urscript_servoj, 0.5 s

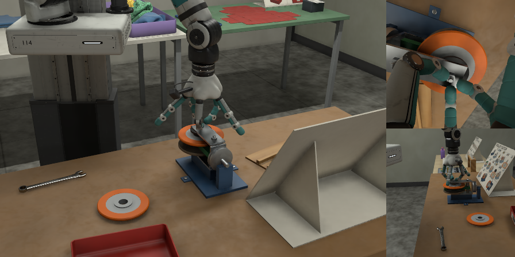R joints -58 41 106 -1 33 -108, 330 440 119, 0 -1 -100, -97 22 -1, 18, tips 0 -17 133, 112 -37 129, 10 13 133, -10 14 133, -109 -35 133. Torso joints 861. Camera 1439 381 664, -89 3 -45, 3 100 1
servoj([-1.0209, 0.7133, 1.8502, -0.0105, 0.5787, -1.8869])
rq_move(226)
set_thumb([0.000, -0.017, 0.133])
set_index([0.112, -0.037, 0.129])
set_middle([0.010, 0.013, 0.133])
set_ring([-0.010, 0.014, 0.133])
set_little([-0.109, -0.035, 0.133])
set_torso([0.861])

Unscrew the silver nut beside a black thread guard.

servoj([-1.0162, 0.7132, 1.8507, -0.0044, 0.5834, -1.3388])
set_index([0.112, -0.037, 0.130])
set_middle([0.011, 0.013, 0.133])
set_little([-0.112, -0.036, 0.129])
